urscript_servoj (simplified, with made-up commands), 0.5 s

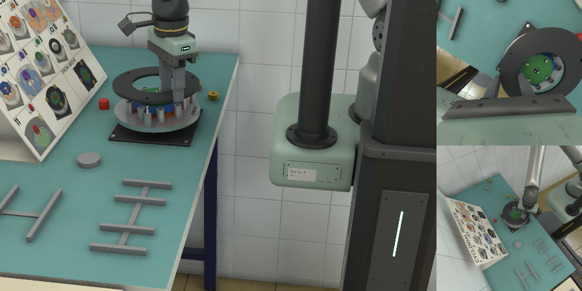R joints -29 53 76 121 -61 61 8, 71 425 107, 0 0 -100, 76 64 0, 40. Torso joints 532. Camera -1028 182 614, 86 12 -49, 14 -99 1
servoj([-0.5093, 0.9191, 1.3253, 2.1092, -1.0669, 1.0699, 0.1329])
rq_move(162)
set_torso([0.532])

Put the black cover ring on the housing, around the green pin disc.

servoj([-0.5185, 0.9183, 1.3138, 2.1121, -1.0778, 1.0638, 0.1425])
rq_move(185)
